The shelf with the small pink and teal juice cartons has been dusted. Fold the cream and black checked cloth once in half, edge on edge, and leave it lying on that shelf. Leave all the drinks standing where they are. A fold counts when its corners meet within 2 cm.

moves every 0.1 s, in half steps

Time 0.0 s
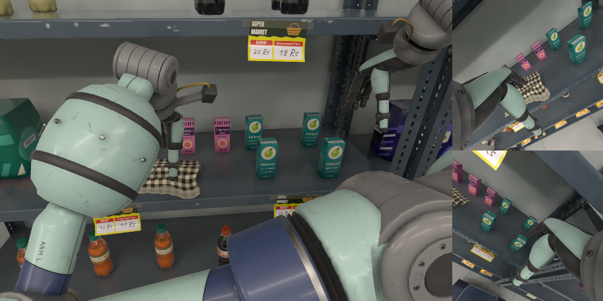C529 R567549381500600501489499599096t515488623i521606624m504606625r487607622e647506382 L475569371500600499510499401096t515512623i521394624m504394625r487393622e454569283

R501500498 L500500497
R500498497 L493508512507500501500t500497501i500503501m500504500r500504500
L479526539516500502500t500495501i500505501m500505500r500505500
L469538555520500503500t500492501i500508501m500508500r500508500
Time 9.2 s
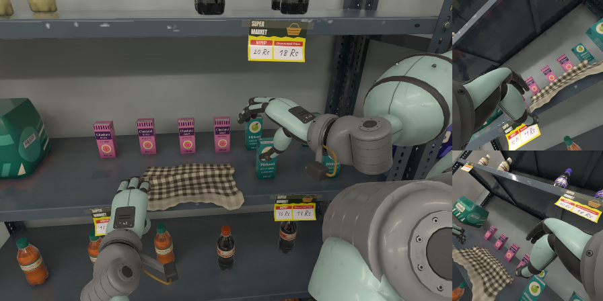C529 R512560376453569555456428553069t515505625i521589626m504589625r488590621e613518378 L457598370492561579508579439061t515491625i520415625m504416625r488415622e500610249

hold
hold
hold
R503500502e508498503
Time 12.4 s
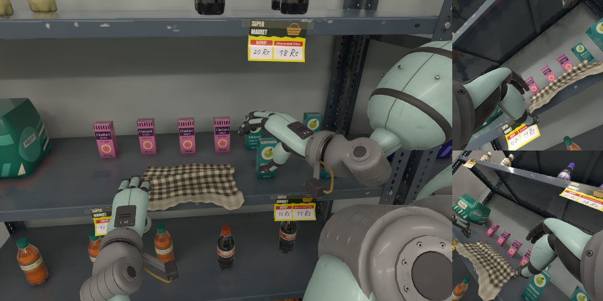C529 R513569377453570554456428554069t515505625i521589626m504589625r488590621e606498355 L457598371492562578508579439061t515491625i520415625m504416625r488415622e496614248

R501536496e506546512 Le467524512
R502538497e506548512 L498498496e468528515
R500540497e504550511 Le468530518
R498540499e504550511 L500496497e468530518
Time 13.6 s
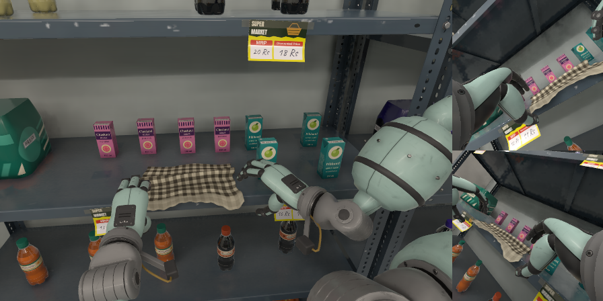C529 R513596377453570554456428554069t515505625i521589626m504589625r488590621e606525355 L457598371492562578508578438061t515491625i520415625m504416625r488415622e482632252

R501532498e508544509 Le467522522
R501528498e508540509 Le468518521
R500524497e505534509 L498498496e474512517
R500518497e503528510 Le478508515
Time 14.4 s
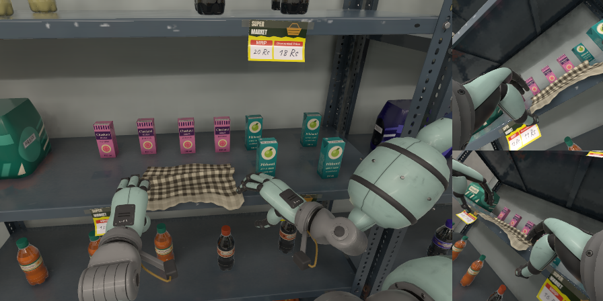C529 R513604377453570554456428554069t515505625i521589626m504589625r488590621e606535355 L457597371492562578508579439061t515491625i520415625m504416625r488415622e477638255

hold
R501500498
hold
hold
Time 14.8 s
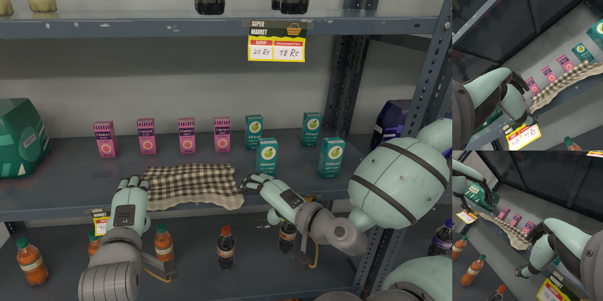C529 R513604377453570554456428554069t515505625i521589626m504589625r488590621e606535355 L457598371492562578508579439061t515491625i520415625m504416625r488415622e477638255

R480498509502496501500i500501500r500499500e502528527 L496516505507500501500t500499500i500501500m500501500r500501500
R461498520505492504500t500505500i500499500m500498500r500498500e499546543 L493532509513500503500t500494500i500503500m500502500r500502500
R459502526505492504500t500501500i500500499m500499500e502554550 L492534514516502502500t500498500
R469500524505492504500i500501500e507552549 L495522516513502503500t500495500i500503500m500502500
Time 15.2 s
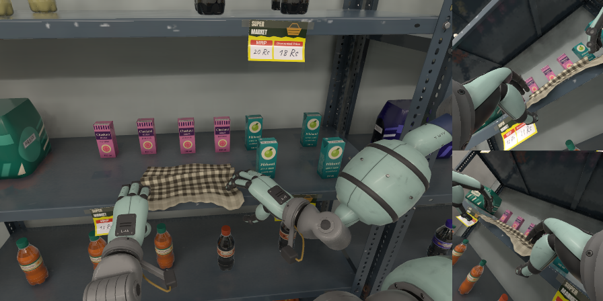C529 R507604380450568554455427550066t515507625i521588626m504588625r488588621e606541361 L456602373492556583506583445055t515488625i520418625m504417625r488417622e480643255

R477498523503494502500t500505500i500497500m500497500e511544541 L495512522509500502500t500501500i501500500m500501500
R485498522t499500500i500498500m500499500r500499500e510536533 L496506528i501500500r500501500
R491498518t500503500i500497500m500499500e509530527 L496502525
R494498513t500500499m500499500r500499500e510528526 L498500519t500499500i500502500m500502500r500502500
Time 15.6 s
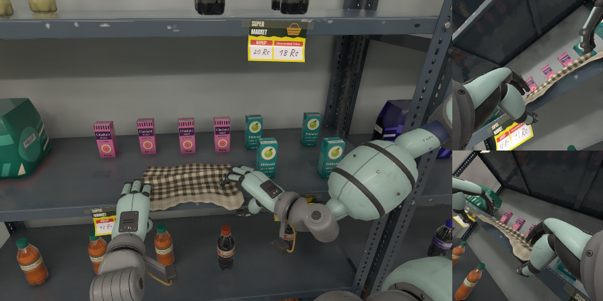C529 R503604385448567553454426548063t515509625i521586625m504586625r488587621e607547367 L455604379491553585506585448055t515488625i521418625m504418625r488418622e479644259

R498496506t500499500m499500500r500496500e510526523 L498496509t500498500i500501500m500501500r500503500
R500494500t500504500i500496500m500498500r500493500e511522521 Lt500493500i500504500m500502500r500506500
R502494497t500502500i500499500r500499500e511522521 L498494496t500498500i500503500m500503500r500502500
R502492494t500504500i500496500m500495500r500498500e514520521 L499492494t500496500i500505500m500505500r500504500
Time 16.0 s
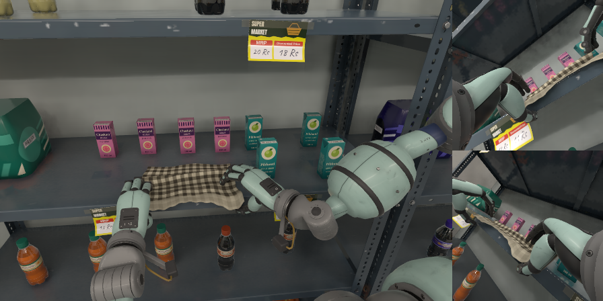C529 R503603386448567553454426548058t515511625i521584625m504585625r488582622e609550370 L455603380491553585506585448048t515484625i521421625m504420625r488422622e478643260

R504492495t500504500i500495500m500495500r500496500e512520520 L501490493t500496500i500505500m500505500r500505500
R505492494t500506500i500494500m500494500r500493500e514520518 L501492493i500505500m500505500
R505490494t500508500i500492500m500493500r500491500e514520518 L501492493t500496500i500505500m500505500r500505500
R505492491t500510500m500494500r500495500e512520517 L501492493t500496500i500505500m500505500r500505500
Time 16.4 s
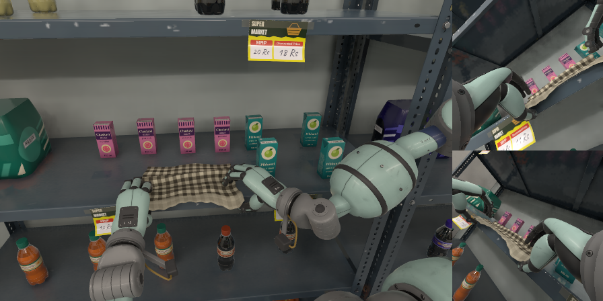C529 R503601385448567553454425548043t515518624i521576626m504577625r488575622e611553372 L455602379491553585506585448037t515479625i521428625m504428625r488428622e478643260

R506492492t500508500i500495500m500495500r500495500e511522519 L501490493t500495500i500505500m500505500r500505500
R505492494t500503500i500494500m500494500r500495500e511522519 L499492492t500495500i500505500m500505500r500505500
R504492495t500503500i500494500m500495500e512522517 L499494492t500495500i500505500m500505500r500505500
R503496492t500505500i500494500m500494500r500494500e510524516 L499496492t500495500i500505500m500505500r500505500
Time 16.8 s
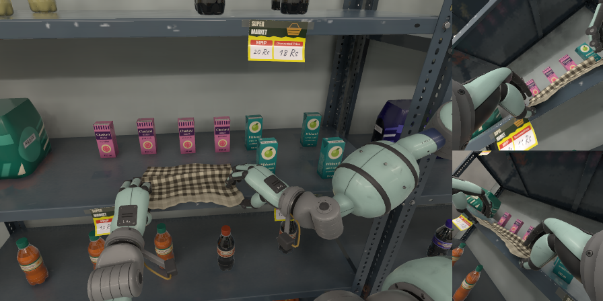C529 R504600384448567553454425548030t515524625i521569626m504570625r488570622e612555375 L455600378491553585506585448025t515474625i521434625m504434626r488435622e478643260

R505498491t500504500i500494500m500495500e509528517 L499498492t500495500i500505500m500505500r500505500
R506498492t500505500i500493500m500494500r500494500e508526516 L501498493t500495500i500505500m500505500r500505500
R506500492t500507500i500494500m500492500r500495500e510524516 L501500493t500495500i500505500m500506500r500505500
R506502492t499505500i500494500m500495500r500495500e510524516 L499500492t499495500i500506500m500506500r500505500
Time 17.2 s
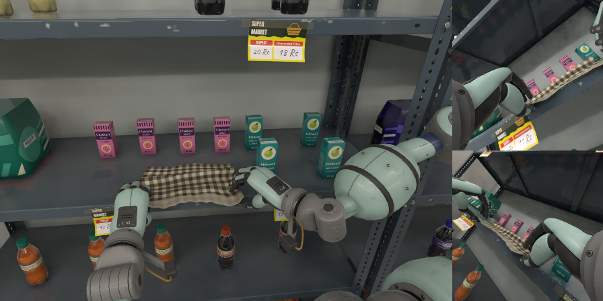C529 R506600383448567553454425548015t515531625i521561626m504562626r488563622e613559377 L455600377491553585506585448012t516468625i521441626m504441626r488441622e478643259

R504500495t499505500i500494500m500495500r500495500e509520512 Lt499495500
Rt500503500i500497500m500498500r500495500e508512509 Lt500496499i500502499m500501499r500504500
Rt501506498i500496498m500497499r500493500 Lt501491497i499505498m500503498r500506500
Rt500501500i500497500m500498500r500499500 Lt500498500i500502500m500502500r500501500
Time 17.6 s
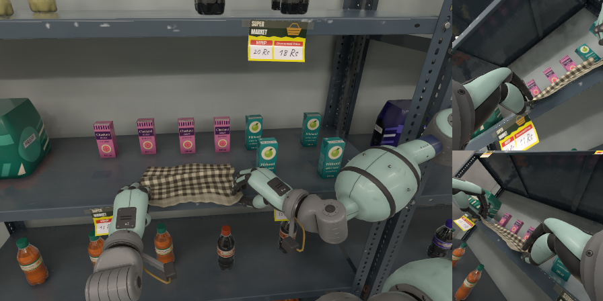C529 R506600382448566553454425548005t515537624i521556625m504558625r488556622e614561378 L455600377491552585506585448000t516460623i521446624m504444624r488447622e478643259

Rt500503500i500495500m500495500r500497500e507512508 L500500500t500498501i500503501m500504501r500503500
Rt500502501i500497501r500495500e507518511 Lt500499501i500503501m500503501r500505500
R502502501t500504500i500494500m500495500r500495500 Lt500496500i500505500m500505500
Rt500505500i500494499m500495500r500495500 Lt500494500i500506499m500506500r500505500
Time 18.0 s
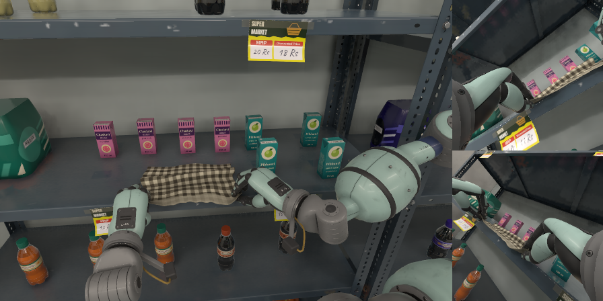C529 R506599382448566554454425548000t515538625i521552626m504553626r488552622e614562378 L455600376491552585506585448000t515461625i521447626m504449626r488451622e478643259

Rt500506500m500495500r500495500 Li500506498
Rt500507500m500494500 Lt500493499
Rt500507498m500498499 Lt500490497i499507498m500503498
Rt501514495i499491497m500495497 Lt501484494i498511496m501505497
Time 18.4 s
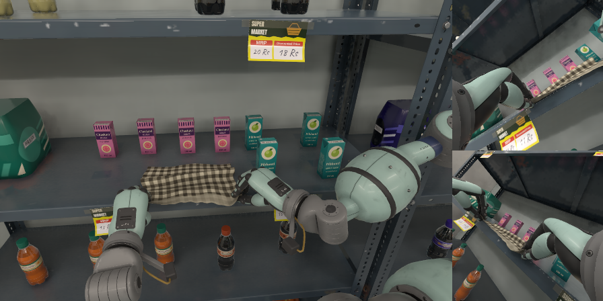C529 R506600382448566554454425548000t515539626i521551626m504551627r488547622e614562378 L455600376491552585506585448000t515460626i522448626m504451626r488453622e478643259

Rt502521492i498487495m501493496 Lt502479491i498514494m501506496
Rt502523491i498486494
hold
Lt502480492
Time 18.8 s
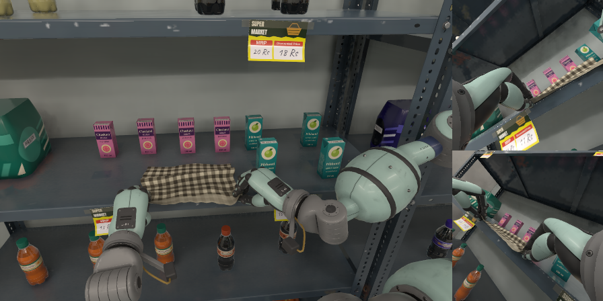C529 R506600382448566554454425548000t513539625i518551626m504550626r488547622e614562378 L455600377491552585506585448000t515459625i521448626m504451626r488453622e478643259

L499502504
L499504507
hold
hold
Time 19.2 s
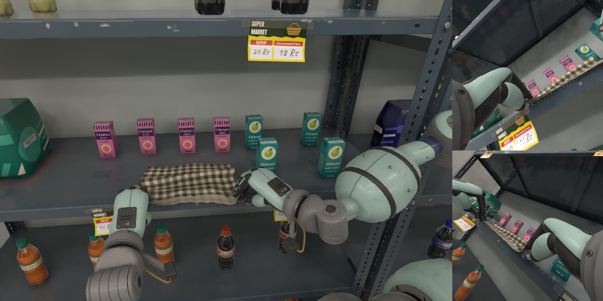C529 R506599382448566554454425548000t513539625i518551626m504550626r488547622e614562378 L455600377491552585506585448000t515459625i521448626m504451626r488453622e478643259

hold
hold
hold
hold
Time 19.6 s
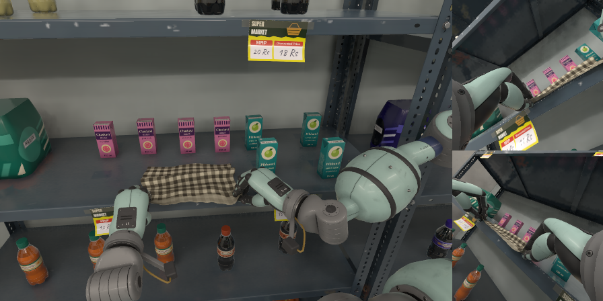C529 R506599382448566554454425548000t513539625i518551626m504550626r488547622e614562378 L455600377491552585506585448000t515459625i521448626m504450626r488453622e478643259

hold
hold
hold
hold
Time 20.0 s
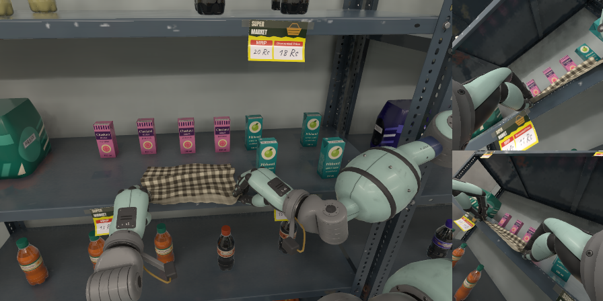C529 R506599382448566554454425548000t513539625i518551626m504550626r488547622e614562378 L455600377491552585506585448000t514459625i521449626m504450626r488453622e478643259

hold
hold
hold
hold
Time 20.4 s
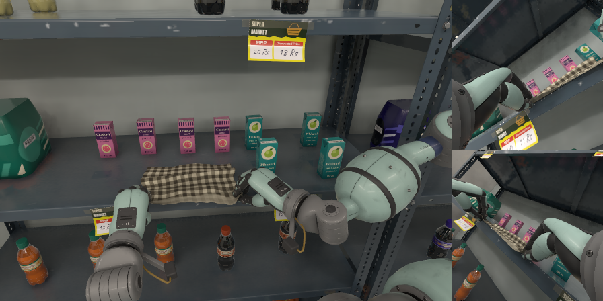C529 R506599382448566554454425548000t513539625i518551626m504550626r488547622e614562378 L455600377491552585506585448000t514459625i521449626m504450626r488453622e478643259

hold
hold
hold
hold
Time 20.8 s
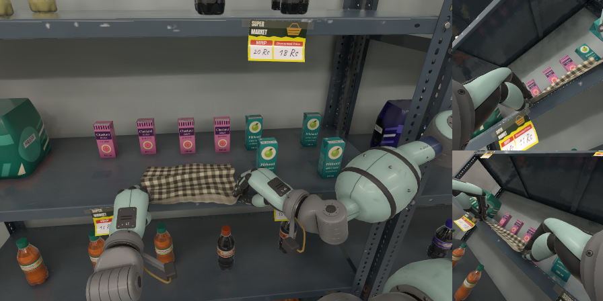C529 R506599382448566554454425548000t513539625i518551626m504550626r488547622e614562378 L455600377491552585506585448000t514459625i521449626m504450626r488453622e478643259

hold
hold
hold
hold
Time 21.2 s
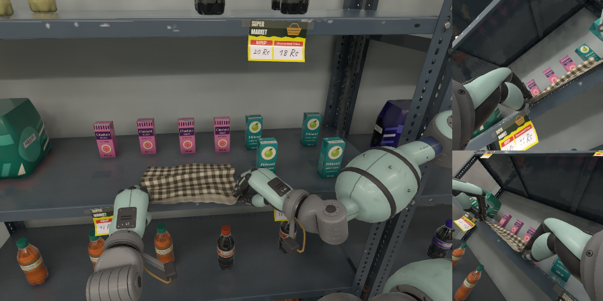C529 R506599382448566554454425548000t513539625i518551626m504550626r488547622e614562378 L455600377491552585506585448000t514459625i521449626m504450626r488453622e478643259

hold
hold
hold
hold
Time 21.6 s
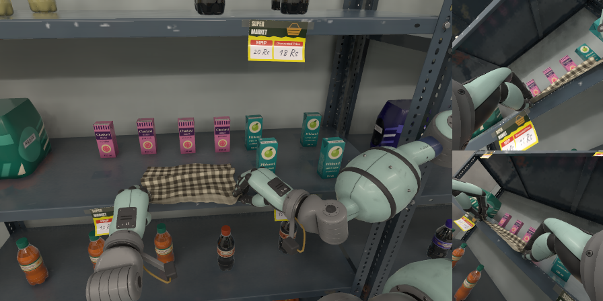C529 R506599382448566554454425548000t513539625i518551626m504550626r488547622e614562378 L455600377491552585506585448000t514459625i521449626m504450626r488453622e478643259

hold
hold
hold
hold
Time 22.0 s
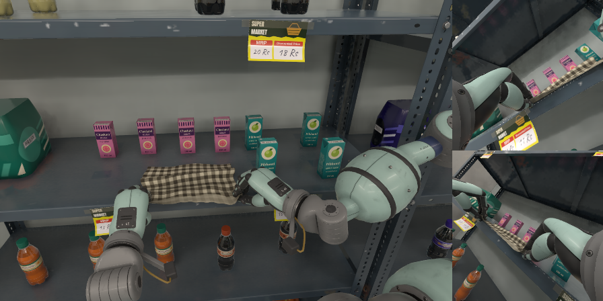C529 R506599382448566554454425548000t513539625i518551626m504550626r488547622e614562378 L455600377491552585506585448000t514459625i521449626m504450626r488453622e478643259

hold
hold
hold
Re506492499
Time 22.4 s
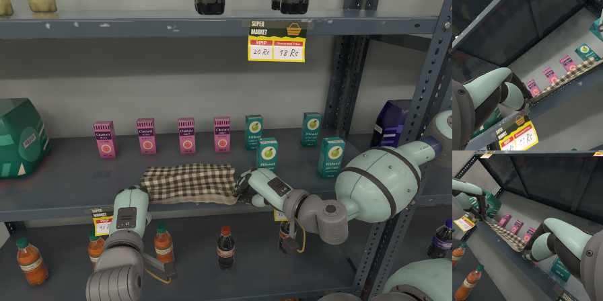C529 R506600382448566554454425548000t513539625i518551626m504550626r488547622e614562378 L455600377491552585506585448000t514459625i521449626m504450626r488453622e478643259

Re500470487
Re496456479
R500498497t503518494i502488496m500494497e494456475
Rt503513496i503491497m500496498e493458474
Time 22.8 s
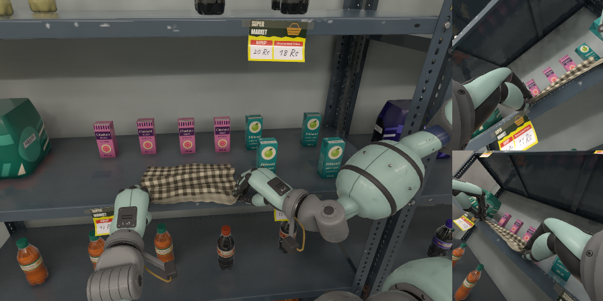C529 R506600382448566553454425548000t514539626i519551626m504550626r488547622e612553373 L455600378491553585506585448000t514459625i521449626m504450626r488453622e478643259

R500498500t502514496e496470479
Rt501513496
Rt501513496
Ri498492497
hold
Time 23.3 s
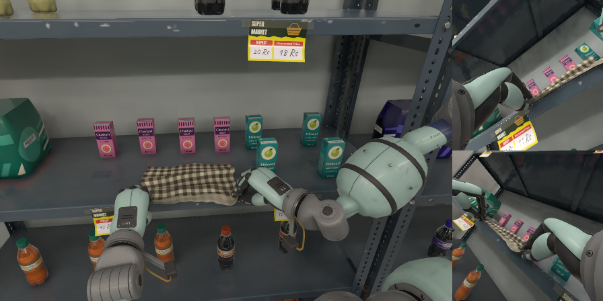C529 R506600383448567553454425548000t514539626i521550626m504550626r488547622e611548370 L455600378491553585506585448000t514459625i521449626m504450626r488453622e478643259

hold
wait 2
R501488496509504507500e500520513 L498486496
R502474497517506514500e496530518 L498472496
R500460500516508512500e497518510 L498458499
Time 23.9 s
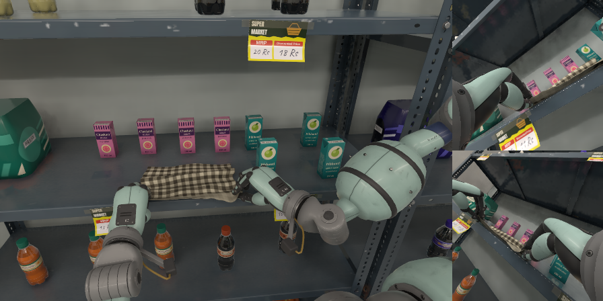C529 R506597383446561558459421545000t514539626i521550626m504550626r488547622e610550371 L455598378491553585506585448000t514459625i521449626m504450626r488453622e477642260

R497448500513506510500e502500501 L497450500
R496438499511506509500e506492499 L496444499
R497432500511506509500e508492499 L494438501
R498430503508504506500e515496507 L496436505
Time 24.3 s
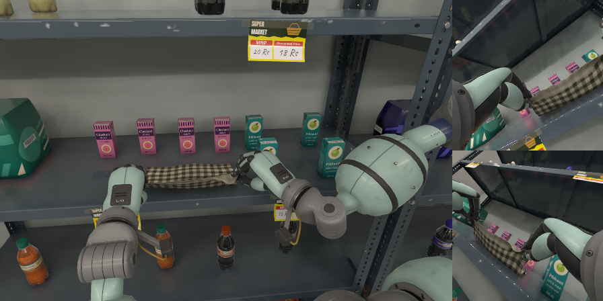C529 R505585384445552566466415540000t514539626i521550626m504550626r488547622e610548369 L455587378491553584506585447000t514459625i521449626m504450626r488453622e471637264

R498432503506502505500e520500511 L496436505
R498430506505500504500e523500513 L498434503
R498430506505500504500e521494509 L496436502
R495428506 L495434503
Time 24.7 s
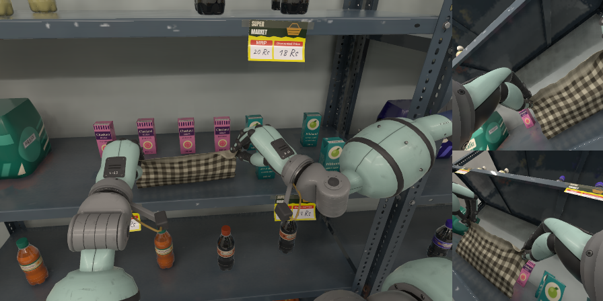C529 R505570385444548568469412537000t514539626i521550626m504550626r488547622e614545370 L454573380491553584506585447000t514459625i521449626m504450626r488453622e463628270

R495426506505500504500 L496432505
R497426508505498504500 L495432506
R498428506 L495434506
R500454503500500503500 L498456503
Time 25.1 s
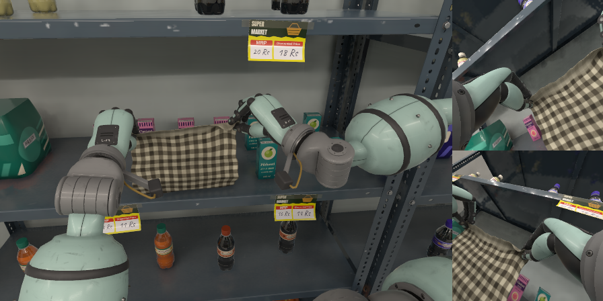C529 R504557387443545569470411534000t514539626i521550626m504550626r488547622e617540367 L453561381491553584505585447000t514459625i521449626m504450626r488453622e457618275

R500480500
R498498499502500501500
hold
hold
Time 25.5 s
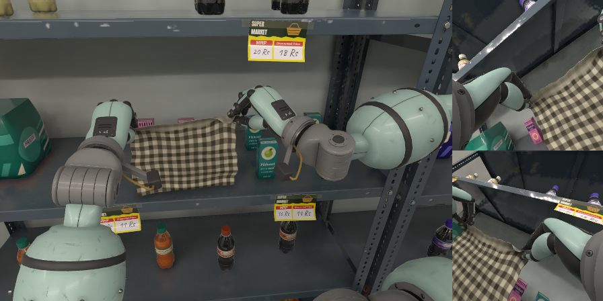C529 R503553387443545569471411534000t514539626i521550626m504550626r488547622e617539367 L453558382491553584506585447000t514459625i521449626m504450626r488453622e457617276

R502498497
hold
L501498496
L501496493
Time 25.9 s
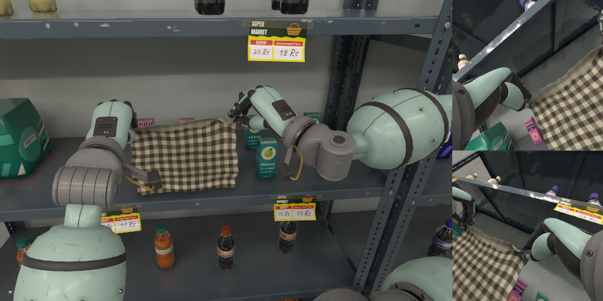C529 R504553387443544569471410534000t514539626i521550626m504550626r488547622e617539367 L453558382491553584505585447000t514459625i521449626m504450626r488453622e457617276

L501496493
hold
hold
hold
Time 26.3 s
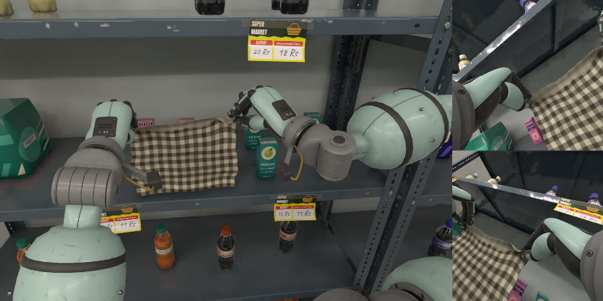C529 R504553387443544569471410534000t514539626i521550626m504550626r488547622e617539367 L453558381491553584506585447000t514459625i521449626m504450626r488453622e457617276

hold
hold
hold
hold
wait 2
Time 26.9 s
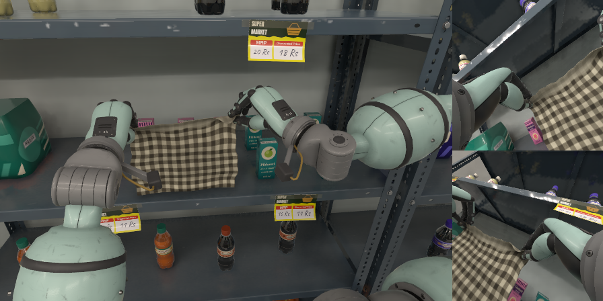C529 R504553387443544569471410534000t514539626i521550626m504550626r488547622e617539367 L453558381491553584506585447000t514459625i521449626m504450626r488453622e457617276

hold
hold
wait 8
R499502504 L498504509
R499506514 L497510523
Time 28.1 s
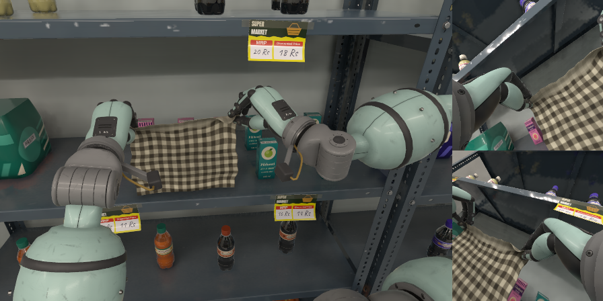C529 R503553388443544569471410534000t514539626i521550626m504550626r488547622e617539367 L453558382491553584505585447000t514459625i521449626m504450626r488453622e457617276

R497514523 L497518533e492478504
R498520529498502499500 L496524535e493480499
R498530532 L497532536
R497538536497500498500 L496536538
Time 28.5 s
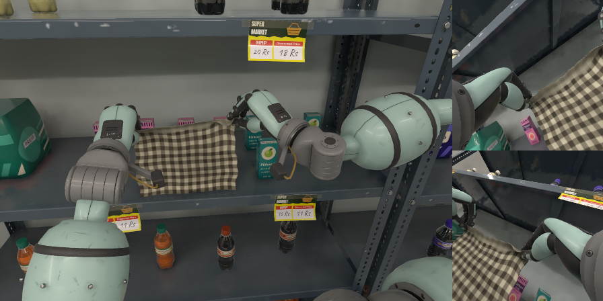C529 R503558394444545569471411535000t514539626i521550626m504550626r488547622e617542369 L452563390491553584506585447000t514459625i521449626m504450626r488453622e456615276

R496538538497500498500 L496538538
R496534538497502498500 L496536535
R495532532497500498500e497520510 L495532532
R496532530497500498500e497514508 L495532532
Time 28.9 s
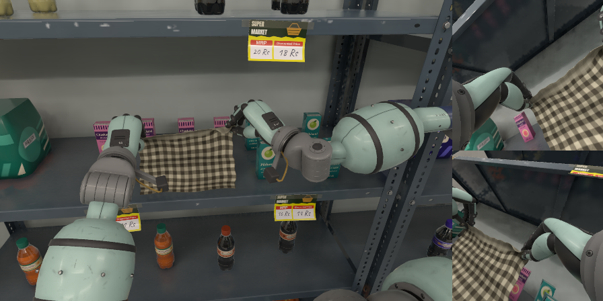C529 R502566402445548568470412537000t514539626i521550626m504550626r488547622e616546372 L451571398491553584506585447000t514459625i521449626m504450626r488453622e456615277

R496530530497500498500e495514506 L496530530
R496530530495502496500e494518508 L496530528
R496530528e493522509 L496528528
R496526525497500498500e494522511 L497524523
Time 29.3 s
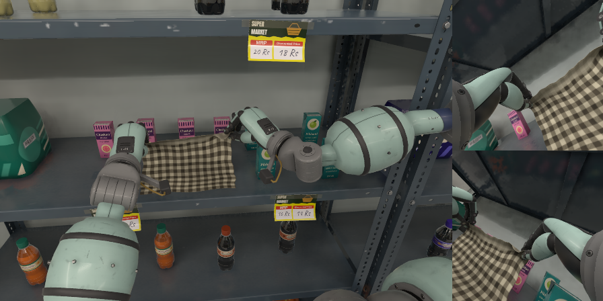C529 R501573409446551567468414540000t514539626i521550626m504550626r488547622e615548372 L450578405491553584506585447000t514459625i521449626m504450626r488453622e455613279

R497516513 L497514513
hold
hold
hold
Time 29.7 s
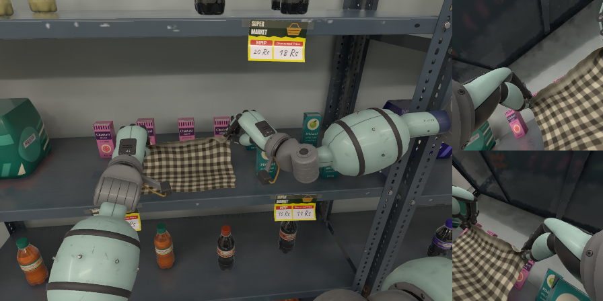C529 R500575411446552566467415541000t514539626i521550626m504550626r488547622e615549372 L450580407491553584506585448000t514459625i521449626m504450626r488453622e455613279

R501498498
hold
R501496498
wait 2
R501498496
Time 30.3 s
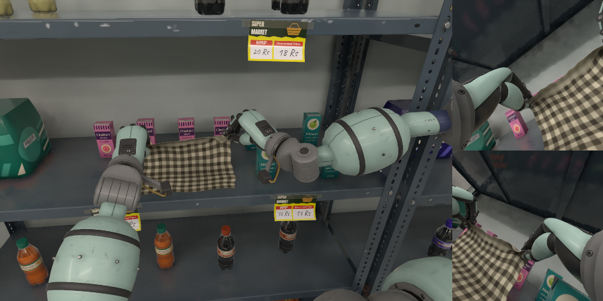C529 R500575411446552566467415541000t514539626i521550626m504550626r488547622e615549372 L450580407491553584506585447000t514459625i521449626m504450626r488453622e455613279

hold
hold
hold
R501508486 L501504486494502501500
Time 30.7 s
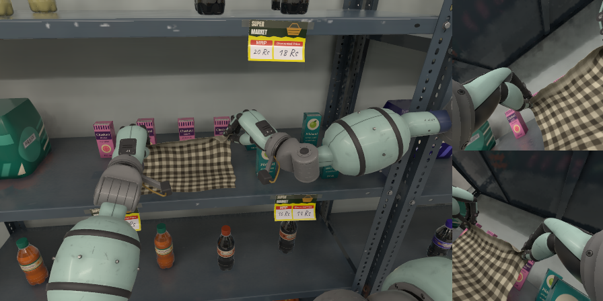C529 R501575411446552566467415541000t514539626i521550626m504550626r488547622e615549372 L450580407491553584506585447000t514459625i521449626m504450626r488453622e455613279

R501518473498500499500 L501512473487504500500
R500524467 L502514468486504499500
R501524470498498499500e493510502 L501514470486504499500
R501526476e494506501 L501516473483504499500
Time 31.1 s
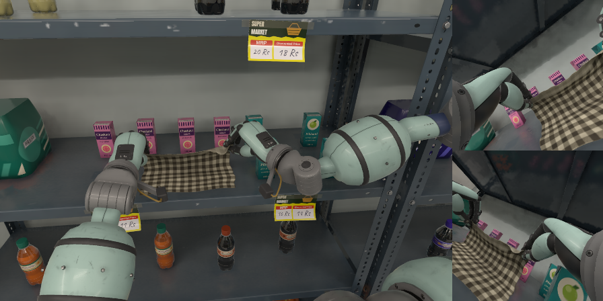C529 R501580405446553565466415541000t514539626i521550626m504550626r488547622e614549372 L450584401494562578504578438000t514459625i521449626m504450626r488453622e456613276

R503524477500498497500e493506499 L501518476483504499500
R503526477498498496500 L503518477486504499500
R502528478497500498500 L502520478486502499500
R499528482497500498500 L502520481486502499500
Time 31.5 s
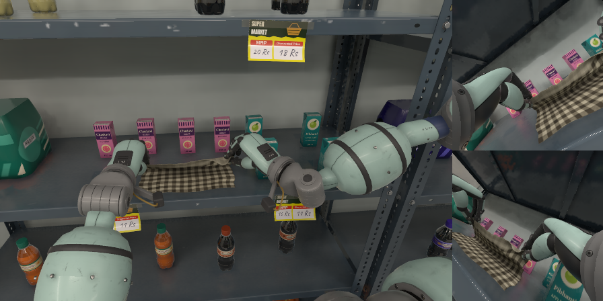C529 R501586401447555564464417542000t514539626i521550626m504550626r488547622e612549371 L451589397496570571503571430000t514459625i521449626m504450626r488453622e456614274

R499528482497500498500 L502522481486504499500
R502528484497500498500 L502522481486504499500
R502530484497500498500 L501524483486504499500
R501530488497498498500 L501524486486504499500
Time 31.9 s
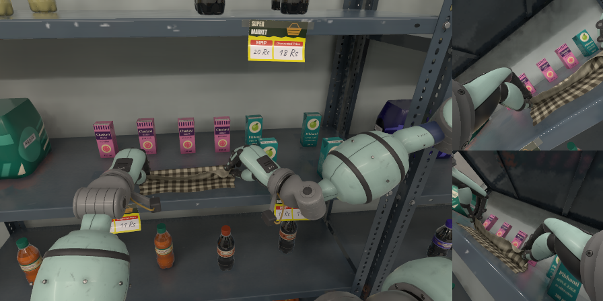C529 R501593398448558563463418544000t514539626i521550626m504550626r488547622e610551371 L451594393498577563502563423000t514459625i521449626m504450626r488453622e457615273

R500530490497498498500 L500524487486502499500
R501518493 L500514490
L501504496
hold
hold
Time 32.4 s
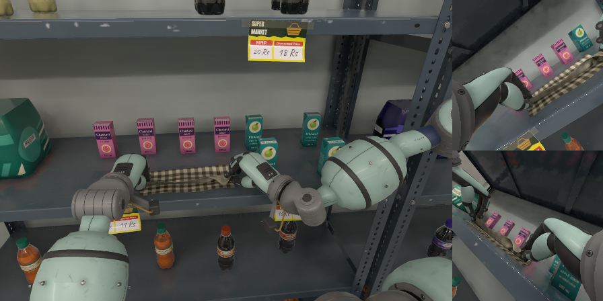C529 R501596397448559562462419545000t514539626i521550626m504550626r488547622e610553372 L451597392499581559501559419000t514459625i521449626m504450626r488453622e457615272

hold
L500498497
hold
R500496500t501510497i499495498m500498499r499502500 L500496500t503485494i499510496m500504497r500498500
R499494502t501508498i500497499m500499499 L500492503t502491497i499505498m500502498r500497500
R499492502t501501498i500502499m500503499r500506500 L499490504t501501499i500497499m500496499r500492500
R500492500t501503499i500502500m500500499r500503500 L499490502t501499500i499498500m500499500r500496500
